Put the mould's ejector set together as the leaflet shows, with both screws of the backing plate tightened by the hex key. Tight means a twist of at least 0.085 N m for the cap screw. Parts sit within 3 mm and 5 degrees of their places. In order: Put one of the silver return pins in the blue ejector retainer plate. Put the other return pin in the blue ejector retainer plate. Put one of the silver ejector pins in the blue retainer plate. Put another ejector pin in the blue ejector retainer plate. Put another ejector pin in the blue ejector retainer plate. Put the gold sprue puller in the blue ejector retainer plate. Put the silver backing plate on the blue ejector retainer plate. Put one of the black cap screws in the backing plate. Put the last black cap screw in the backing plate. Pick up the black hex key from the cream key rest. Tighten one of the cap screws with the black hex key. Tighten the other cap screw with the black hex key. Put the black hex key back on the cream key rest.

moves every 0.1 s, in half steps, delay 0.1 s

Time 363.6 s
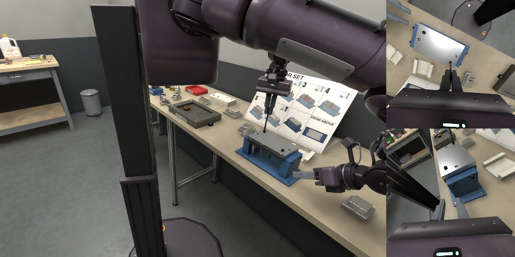C530 R584611372451557566587528541026e564516304 L572581422500600500413500549004e553463477

L496500499500398500500
L496500499500398500500
L496498501500398500500
L496498501500398500500e503522509
L496500501500398500500
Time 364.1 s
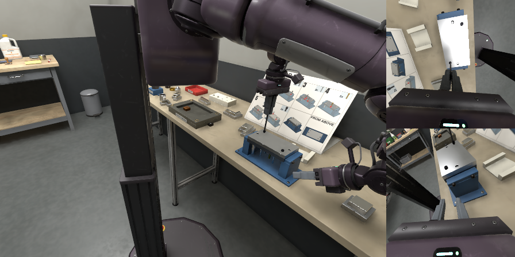C530 R584611371451557566587528541026e564516304 L571581422500600500411499455004e554471483

L496500499500398500500
L497498499500398500500
L498498501500398500500e502520506
L498500501500398500500e502506499
L497500499500398500500
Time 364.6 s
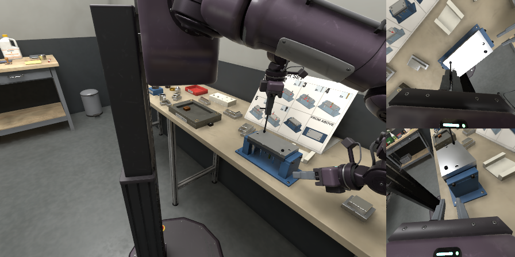C530 R584611371451557566587528541026e564516304 L571581421500600499488499401004e555477486

L497498499500396500500
L498500501500396500500
L499500503500398500500e501520504
L499498503500400500500
L498498501500398500500e501498497
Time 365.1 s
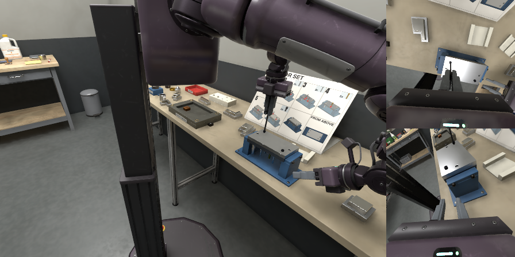C530 R584611371451557566587528541026e564516304 L571581421500600499576499435004e555482487

L498500501501396502500
L500498500500398500500e501506502
L499498503500398500500e500494500
L499498503500398500500e501496497
L499498503500398500500e501506502
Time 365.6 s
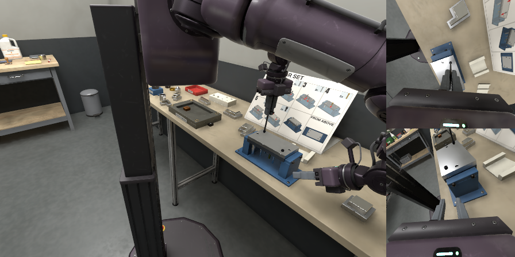C530 R584611371451557566587528541026e564516304 L571581421500600500596500527004e555483487

L499500503500396500500e501510502
L499498503500398500500
L497498503500398500500
L495500504498398501500e497516510
L498500505500424500500
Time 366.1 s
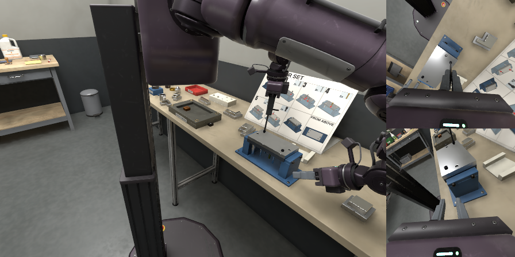C530 R584611371451557566587528541026e564516304 L572581421500600500531500595004e555486488

L497498503500468500500
hold
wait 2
L498500501
hold
L498500501
